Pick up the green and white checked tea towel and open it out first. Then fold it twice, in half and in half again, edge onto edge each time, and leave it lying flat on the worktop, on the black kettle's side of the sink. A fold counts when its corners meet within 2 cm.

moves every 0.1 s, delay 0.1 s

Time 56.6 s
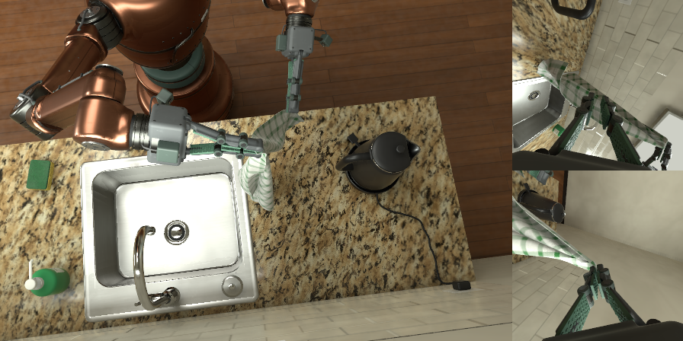C578 R501680299598520493520419555002e376729331 L524746344495535406515408465021e547752488

R519488512483490498500 L496519511501504490500e503501511
R517492512486492498500 L497520515501508480500
R515494512489493499500 L498521519501511471500
R513496512490494499500 L498521522500512468500
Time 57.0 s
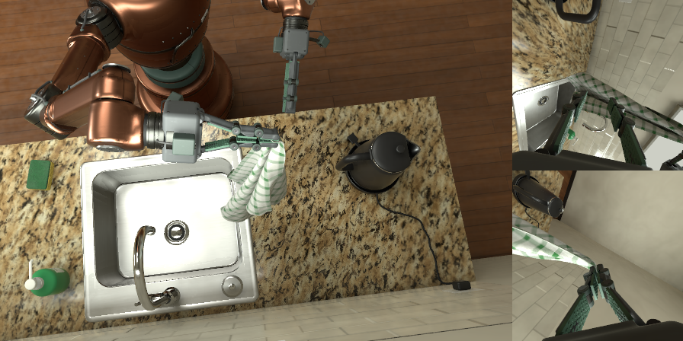C578 R507677303598517500512431571002e384728331 L523753347495537407502407463050e548754491

R512496512490493499500 L498521523500512467500
R512498511490494499500 L499523523501512467500
R512498510490494500500e512496503 L498522521501512467500
R510498509490494500500 L496523518501513467500
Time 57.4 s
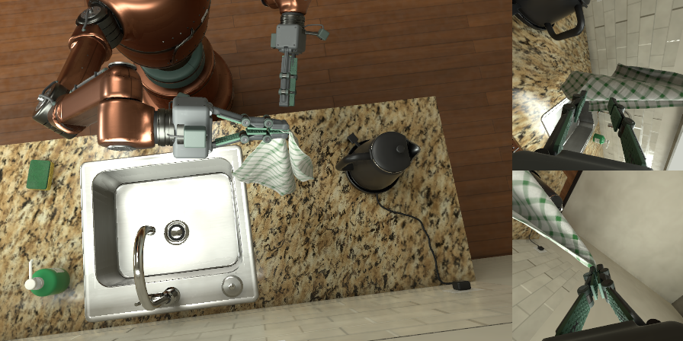C578 R512676307598517506506439579002e389728331 L522760354497539408463414465050e549753498

R507498508492495500500 L494522514500514466500
R506498507 L492523508500515465500e499497506
R504499504497498500500 L490523503500515463500e499497500
R502499502498498500500 L487522499500515462500e499497495
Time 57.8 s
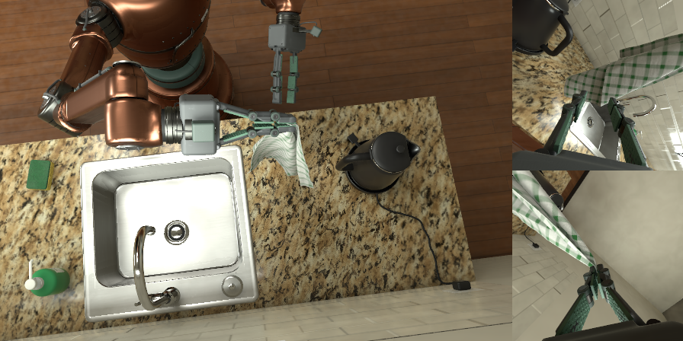C578 R514676309598517509502446584002e392727332 L520767358498541409428436473050e550753503

R501499502 L486522498499515462500e498498492
R501500503499498499500 L486523497499516462500
R502500503499498499500 L487523497499516463500
R502500503498498499500 L487521497499515465500
